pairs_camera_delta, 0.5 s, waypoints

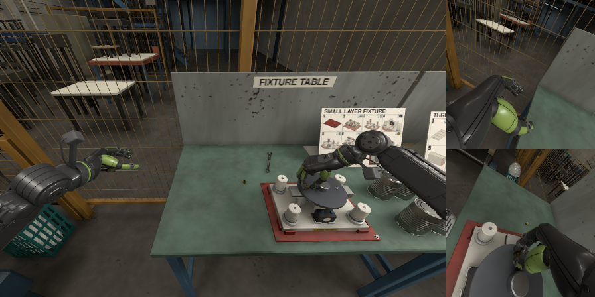R 303 130 570, 1 80 60, -93 -21 30, 9, tips 15 35 125, 24 59 126, 6 59 126, -10 40 66, -21 39 60. L -304 39 536, 61 14 78, 67 44 -60, 63, tips 15 -8 124, 24 -86 126, 6 -86 125, -10 -40 66, -21 -39 59. Base. Camera 583, 0 -80 -60

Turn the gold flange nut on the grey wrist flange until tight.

R: position x=-1 y=+1 z=+0 rotation rx=+0.3 ry=+5.0 rz=+3.8 grip=-9 thumb thumb_x=+2 thumb_y=+18 thumb_z=-7 index index_x=-2 index_y=-13 index_z=-5 middle middle_x=+0 middle_y=-10 middle_z=-4 ring ring_x=+0 ring_y=+0 ring_z=-2 little little_x=+1 little_y=+0 little_z=-2 | L: position x=+0 y=+0 z=-1 rotation rx=+0.0 ry=+0.1 rz=-0.1 grip=+1 thumb thumb_x=+0 thumb_y=+0 thumb_z=+0 index index_x=+0 index_y=+0 index_z=+0 middle middle_x=+0 middle_y=+1 middle_z=+0 ring ring_x=+0 ring_y=+0 ring_z=+0 little little_x=+0 little_y=+0 little_z=+0 | base forward=+0 left=+0 turn_left=+0.0
